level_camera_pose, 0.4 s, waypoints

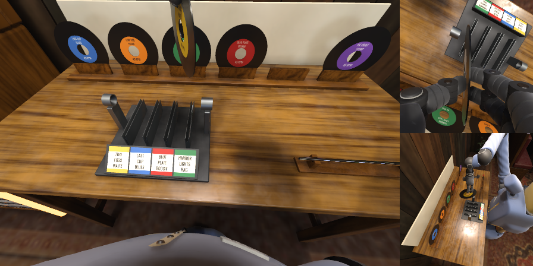R -35 39 342, -4 100 -1, -94 -4 -32, 0, tips 0 -10 176, 15 10 177, -15 10 177. Base. Head 8 50. Camera 1117, 0 77 64, 100 0 0
R491510335496600499406496468000t500500500i500500500m500500500 B500500500 E500500

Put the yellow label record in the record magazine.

R459517324495600500400495502000t500513494i500490496m500490496
